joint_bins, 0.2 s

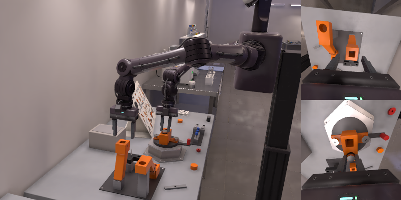R joints 80 -7 -107 66 -57 2 69, 447 164 952, -2 26 -96, -100 -9 0, 26. L joints 103 57 -125 67 -70 15 15, 528 490 1038, 1 0 -100, 100 9 1, 68. Torso joints 878. Base. Camera 43 1473 1525, 34 -90 -29, -93 -36 4

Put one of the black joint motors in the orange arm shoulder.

128 128 128 128 128 128 128 94 128 128 128 128 128 128 128 157 128 128 128 128
